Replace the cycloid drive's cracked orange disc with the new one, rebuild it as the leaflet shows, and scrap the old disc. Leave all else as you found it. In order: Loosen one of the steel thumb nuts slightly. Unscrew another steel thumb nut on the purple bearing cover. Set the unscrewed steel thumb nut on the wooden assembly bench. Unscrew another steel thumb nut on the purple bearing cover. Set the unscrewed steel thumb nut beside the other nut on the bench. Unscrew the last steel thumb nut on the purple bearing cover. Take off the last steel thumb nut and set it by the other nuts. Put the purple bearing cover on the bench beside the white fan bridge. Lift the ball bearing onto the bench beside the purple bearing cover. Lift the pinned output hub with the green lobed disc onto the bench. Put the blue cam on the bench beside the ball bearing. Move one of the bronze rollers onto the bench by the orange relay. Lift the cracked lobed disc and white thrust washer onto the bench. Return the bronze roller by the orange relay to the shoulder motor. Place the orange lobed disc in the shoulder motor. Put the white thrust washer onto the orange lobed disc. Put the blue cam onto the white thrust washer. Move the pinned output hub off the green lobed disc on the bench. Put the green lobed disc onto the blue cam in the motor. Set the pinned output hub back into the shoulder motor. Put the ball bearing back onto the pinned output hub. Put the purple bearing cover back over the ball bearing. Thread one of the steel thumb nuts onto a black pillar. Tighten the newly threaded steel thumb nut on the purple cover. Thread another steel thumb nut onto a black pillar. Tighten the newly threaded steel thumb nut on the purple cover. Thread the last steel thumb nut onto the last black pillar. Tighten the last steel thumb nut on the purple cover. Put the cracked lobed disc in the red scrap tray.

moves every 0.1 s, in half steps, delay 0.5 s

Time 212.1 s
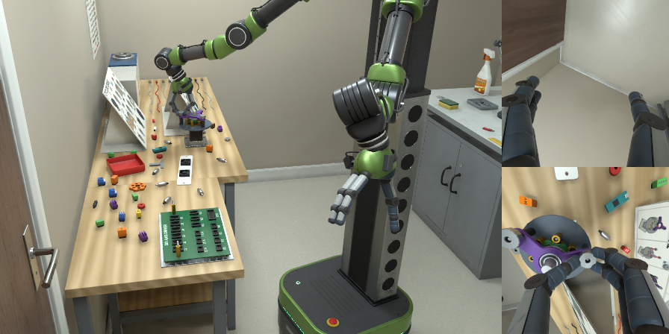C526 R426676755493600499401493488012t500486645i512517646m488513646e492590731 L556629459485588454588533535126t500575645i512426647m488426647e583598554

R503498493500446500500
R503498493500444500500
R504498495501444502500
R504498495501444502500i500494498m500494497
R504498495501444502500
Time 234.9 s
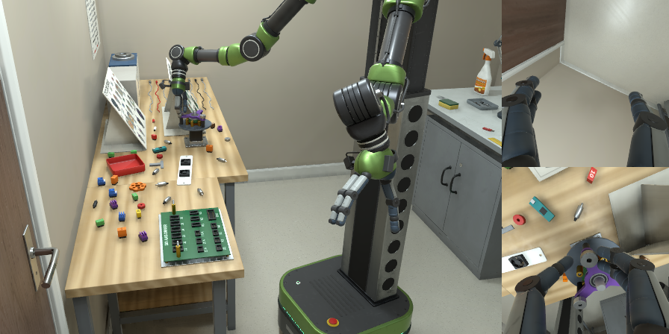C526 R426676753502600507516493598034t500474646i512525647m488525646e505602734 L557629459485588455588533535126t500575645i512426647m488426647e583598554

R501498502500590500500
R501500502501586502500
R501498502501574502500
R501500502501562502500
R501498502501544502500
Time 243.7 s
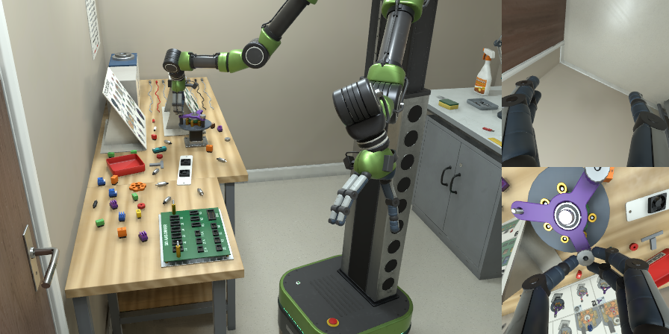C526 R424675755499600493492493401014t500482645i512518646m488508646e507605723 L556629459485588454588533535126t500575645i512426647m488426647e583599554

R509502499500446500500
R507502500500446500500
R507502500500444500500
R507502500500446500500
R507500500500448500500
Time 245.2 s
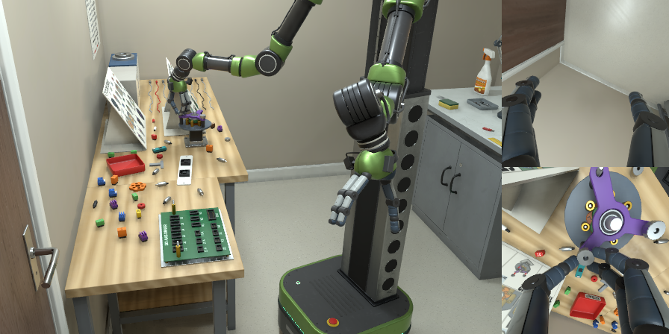C526 R424675753505600496582494443013t500483645i512518646m488508647e520613723 L557629459485588455588533535126t500575645i512426647m488426647e583599554

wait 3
R505498504
hold
R504496502
R504496502
R504494502
hold
Rt500509497i500489496m500498499
R504498502t500510497
hold
hold
Rt500510496
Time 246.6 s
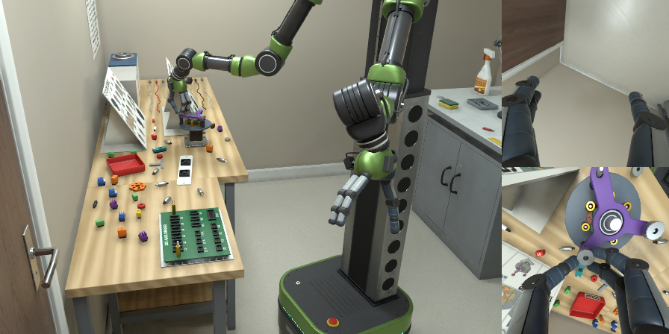C526 R425675753505600496582494443013t500483645i512518646m488509647e520613723 L557629459485588455588533535126t500575645i512426647m488426647e583599554

hold
hold
hold
hold
R504500502
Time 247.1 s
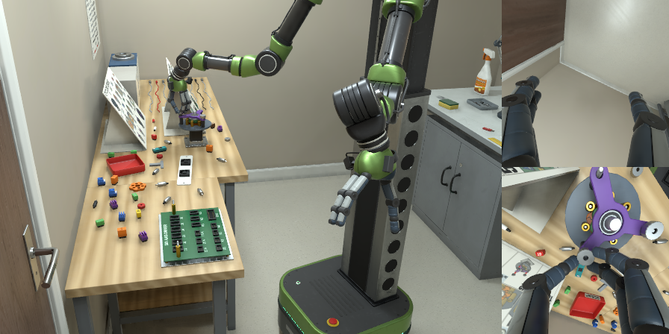C526 R425675754505600496582494443013t500483645i512518646m488508646e520613723 L557629459485588455588533535126t500575645i512426647m488426647e583599554

hold
R504502502
hold
R504504502
hold
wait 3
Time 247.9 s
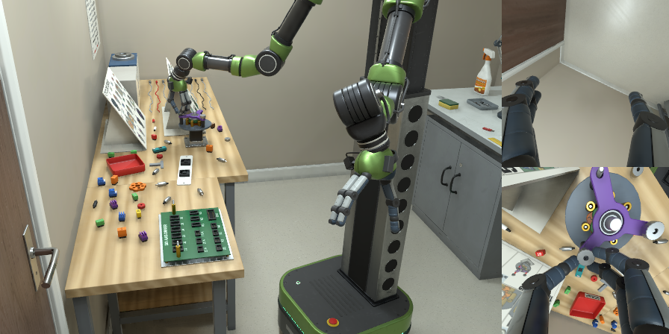C526 R424675754505600496582494443013t500483645i512518646m488509646e520613723 L557629459485588455588533535126t500575645i512426647m488426647e583599554

Rt500507498i500490497
Rt500502499i500497499m500499500
Rt500499500i500501500m500501500
Rt500498500i500502500m500502500
Rt500497500i500503500m500504500
Rt500496500i500504500m500505500
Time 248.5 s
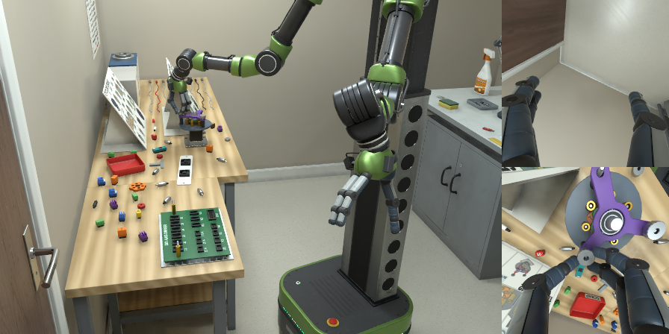C526 R424675753505600496582494443013t500483645i512518646m488509646e520613723 L557629459485588455588533535126t500575645i512426647m488426647e583599554

Rt500493500i500506500m500515500
Rt500495500i500503500m500515499
Rt500498500i500501500m500510500
Ri500499500m500503500
Rm500499500
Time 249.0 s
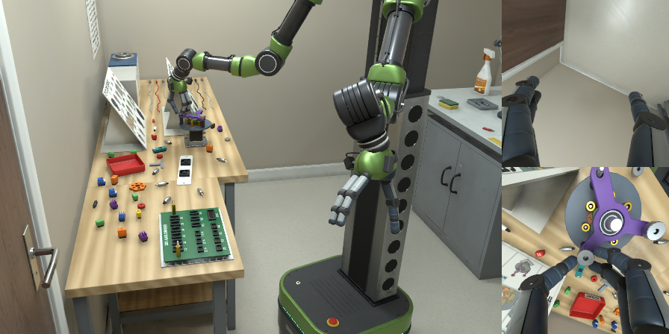C526 R425675754505600496582494443020t500480645i512521647m488512647e520613723 L557629459485588455588533535126t500575645i512426647m488426647e583599554

hold
hold
hold
hold
hold
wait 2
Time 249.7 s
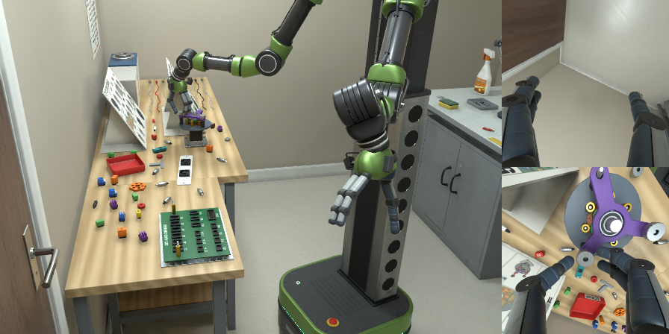C526 R425675754505600496582493443033t500475645i512524647m488525646e520613723 L557629459485588455588533535126t500575645i512426647m488426647e583598554

hold
R502498503
hold
R502498506
R502498506
hold
R501500504
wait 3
Rt500504500i500496500m500496500
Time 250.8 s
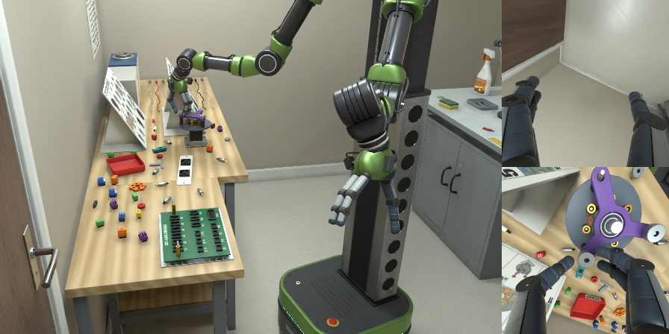C526 R425675754505600496582493443033t500475645i512524647m488525646e520613723 L557629459485588455588533535126t500575645i512426647m488426647e583598554

Ri500495500
Rt500504500i500495500m500495500
Rt500504500i500495500m500495500
Rt500504500i500495500m500496500
Rt500504500i500499500m500495500
Rt500504500i500501500m500501500
Rt500502499i500497499m500499499
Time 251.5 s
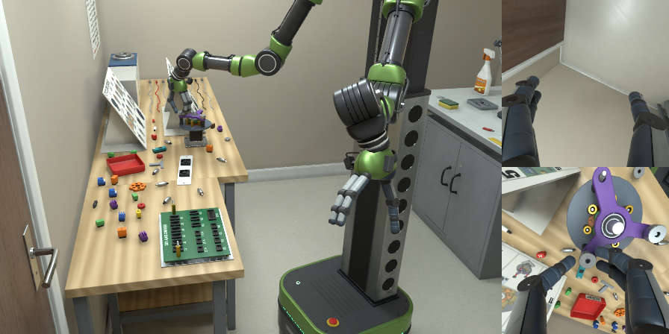C526 R425675755505600496582493443027t500478645i512521647m488522646e519613724 L557629459485588455588533535126t500575645i512426647m488426647e583598554

Rt500504498i500493498m500496498
Rt500504498i500492498m500494498
hold
Rt500505499
Rt500505498
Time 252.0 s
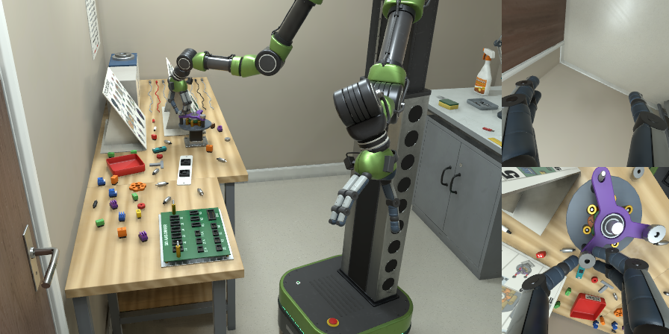C526 R425675755505600496582494443020t500482646i512519647m488518647e519613724 L557629459485588455588533535126t500575645i512426647m488426647e583598554

hold
Rm500495499
hold
hold
R501496502t500506498m500494498
R503494501
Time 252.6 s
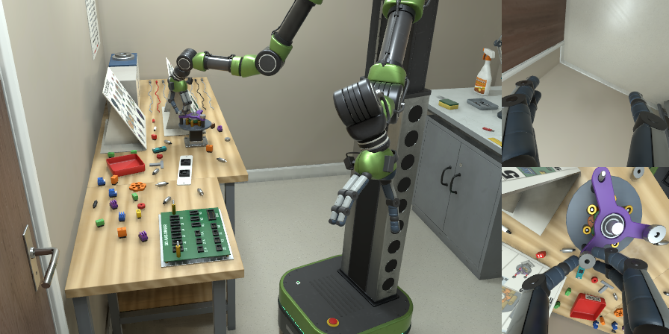C526 R425675755505600496582493443018t500483645i512517647m488518646e519613724 L557629459485588455588533535126t500575645i512426647m488426647e583598554

R503492501i500493497
R502490499
R500488500t500507498
R501488502i500493498
R501486502
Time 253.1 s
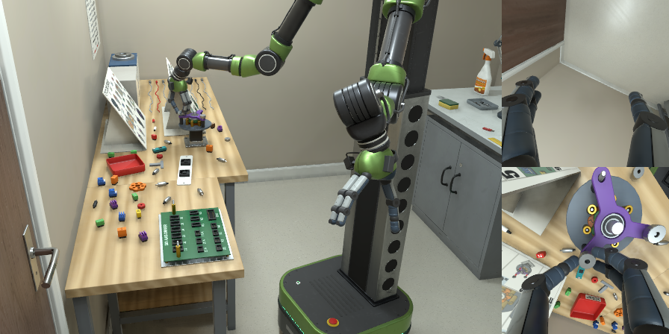C526 R425675755505600496582493443018t500483645i512517647m488518646e519613724 L557629459485588455588533535126t500575645i512426647m488426647e583598554

R502486503
R501488502
R501490502
R501492502
R503494501
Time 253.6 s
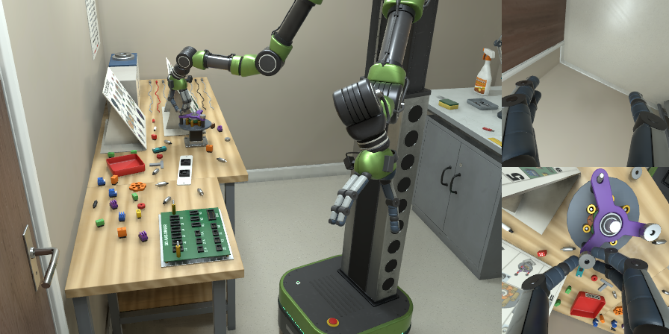C526 R425673755505600496582494443017t500483645i512517646m488517646e520613723 L557629459485588455588533535126t500575645i512426647m488426647e583598554

R503496501
hold
hold
hold
hold
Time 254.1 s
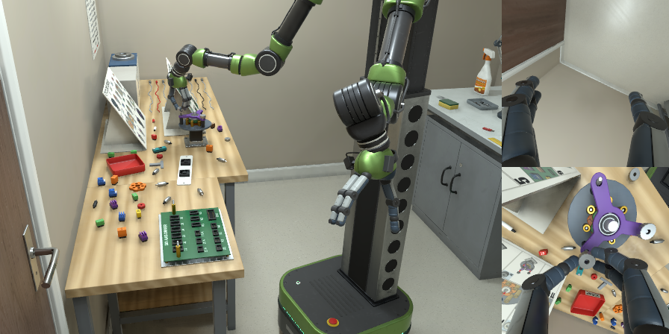C526 R425671755505600496582493443017t500483645i512517646m488517646e520613723 L557629459485588455588533535126t500575645i512426647m488426647e583598554

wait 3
R506496501
R510492500
R519488499
R528484498
R539482497
R548482496499502498500
R560488495499506498500
R570494493500508500500
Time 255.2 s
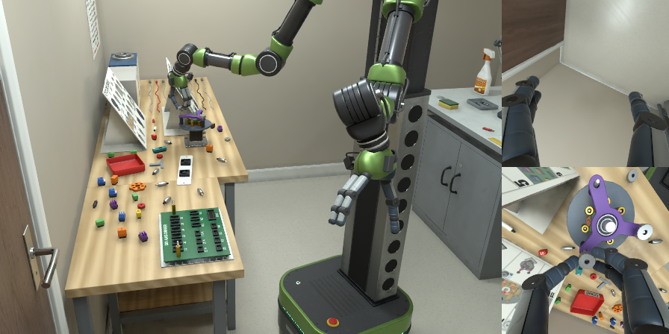C526 R426670755505600496582494443017t500483645i512517646m488517646e520613723 L557629459485588455588533535126t500575645i512426647m488426647e583598554

R581500490500510500500
R589502487500512500500
R591504488499512498500
R591506488499512498500
R591508488499512498500
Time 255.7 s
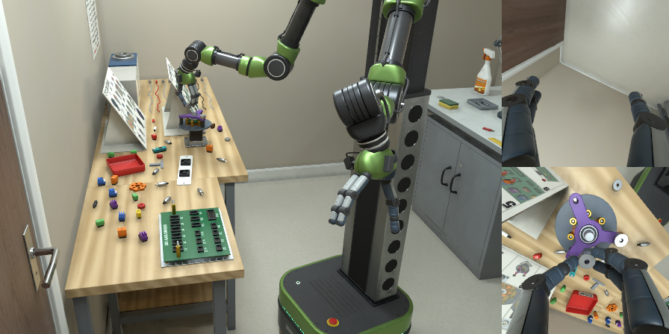C526 R435667753505600496581493442017t500483645i512517646m488517646e528617721 L557629459485588455588533535126t500575645i512426647m488426647e583598554

R591508488502512499500
R589510487500512500500
R583512486500510500500
R570522488499510498500
R554534494
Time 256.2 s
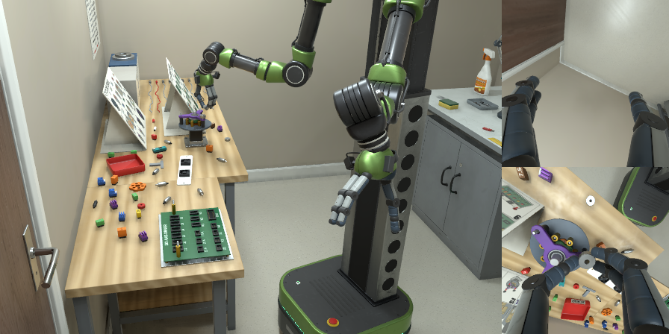C526 R455668750505600495575493435017t500483645i512517646m488517646e545622716 L557629459485588455588533535126t500575645i512426647m488426647e583598554

R536548499499504498500
R523556501
R514562503
R508562504
R505562504
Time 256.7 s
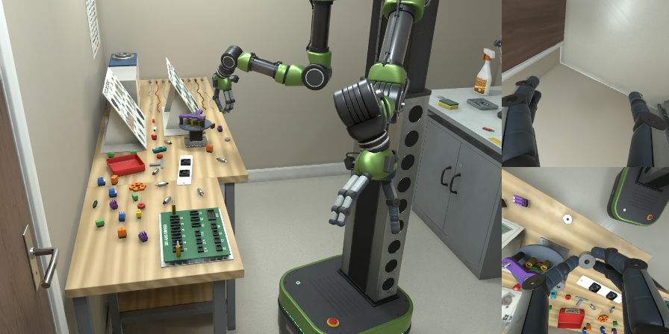C526 R473671747504600495570493429017t500483645i512517646m488517646e563623711 L557629459485588455588533535126t500575645i512426647m488426647e583598554

R502560503
R501558502
R501556502
R501550502
R501544502
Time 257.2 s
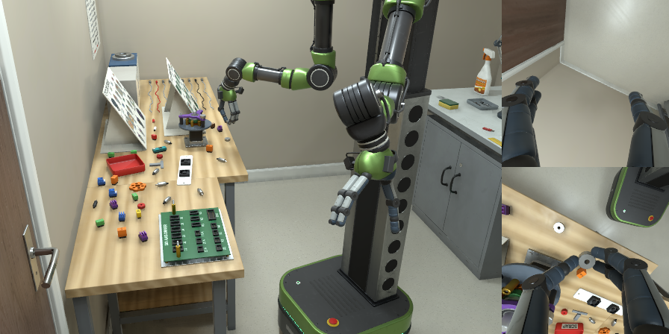C526 R477684747505600495569493428017t500483645i512517646m488517646e568623709 L557629459485588455588533535126t500575645i512426647m488426647e583598554

R501540502
R501538502
R502534503
R502530503
R502526503
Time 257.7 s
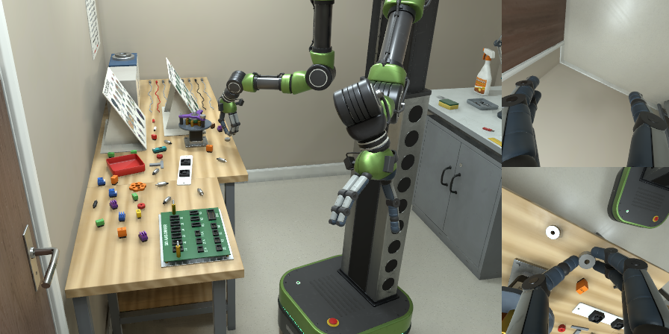C526 R477697747505600495569492428017t500483645i512517646m488517646e567623710 L557629459485588455588533535126t500575645i512426647m488426647e583598554

R501522502
R501518502
R500514500
R501510502
R501508502
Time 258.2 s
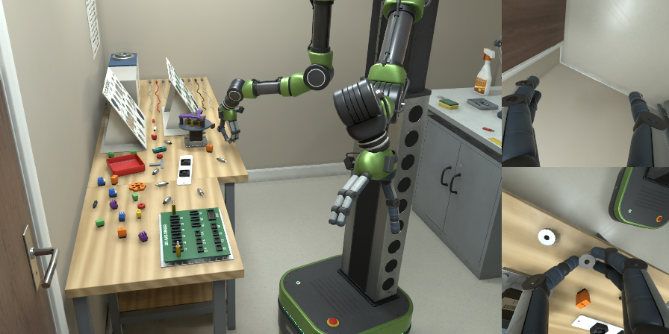C526 R477705747505600495569492428017t500483645i512517646m488517646e565623710 L557629459485588455588533535126t500575645i512426647m488426647e583598554

hold
hold
hold
Rt500506498i500495499m500495499
Rt500502500i500498500m500498500
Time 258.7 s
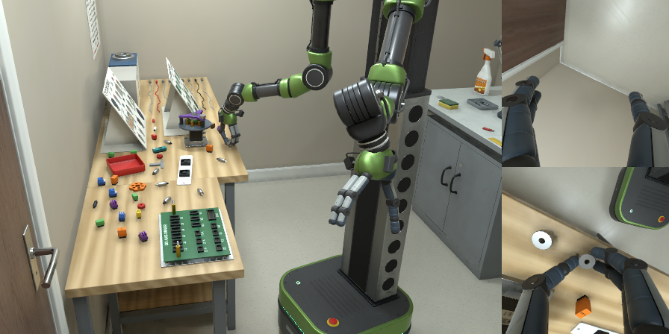C526 R477708747505600495569493428017t500483645i512517646m488517646e564623711 L557629459485588455588533535126t500575645i512426647m488426647e583598554

Rt500499500i500501500m500501500
Rt500498500i500502500m500502500
Rt500497500i500503500m500504500
Rt500496500i500504500m500504500
Rt500494500i500506500m500505500
hold
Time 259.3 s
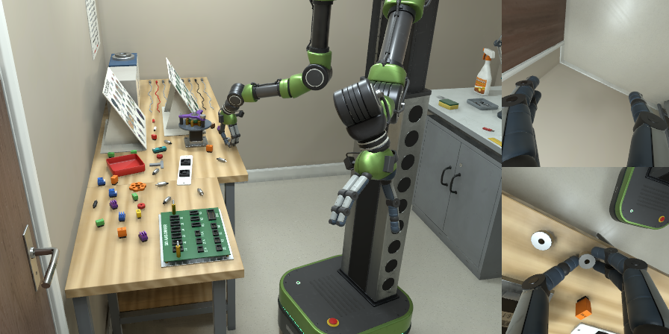C526 R477709747505600495569493428018t500483645i512517647m488517646e564623711 L557629459485588455588533535126t500575645i512426647m488426647e583598554

hold
hold
Rt500499500m500501500
hold
hold
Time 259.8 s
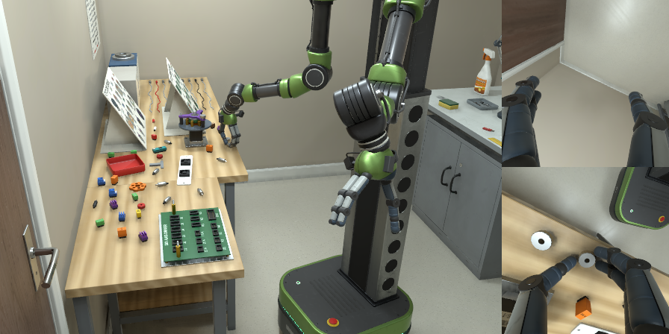C526 R477709747505600495569493428028t500477645i512522647m488522647e564623711 L557629459485588455588533535126t500575645i512426647m488426647e583598554

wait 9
R501496502 L501494502
R501484502e498484501 L501482502e499482498
R501466502e498466501 L501464502e499464498
R499450503e498452501 L502448503e499450498
R499448503e500450500 L502444503e499448498
R501454502e498452501 L502450503e500450500
R501470502e498464501 L502468503e500464500
R501486502
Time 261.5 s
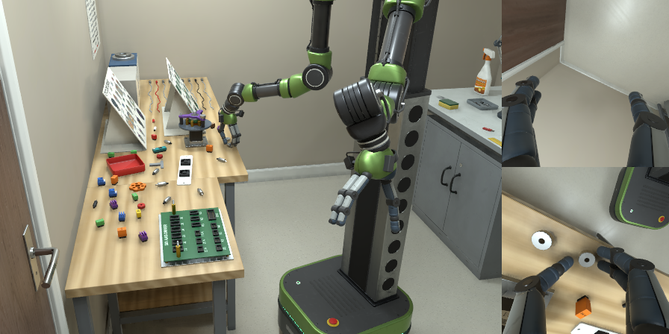C526 R477708747505600495569493428034t500474645i512525647m488525647e564622711 L557628458485588455588533535126t500575645i512426647m488426647e583598554

hold
hold
hold
L501496502
B500505500
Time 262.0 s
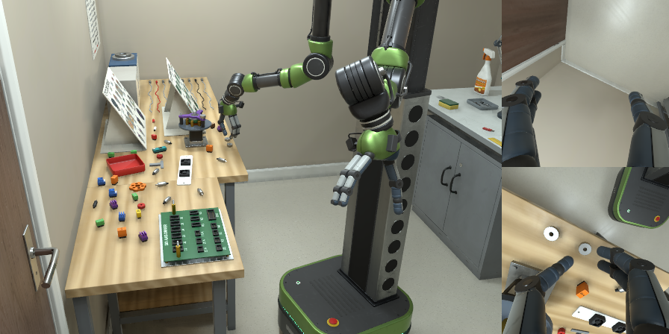C526 R477698747505600495569493428034t500474645i512525647m488525647e564612711 L557618458485588455588533535126t500575645i512426647m488426647e583587554

B500517500
B500530500
B500537500
B500536500
B500527500
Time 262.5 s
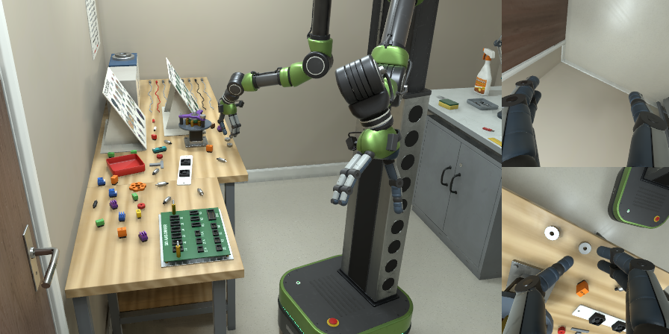C526 R477697747505600495569493428034t500474645i512525647m488525647e563611711 L557618458485588455588533535126t500575645i512426647m488426647e583587554

hold
hold
hold
hold
hold
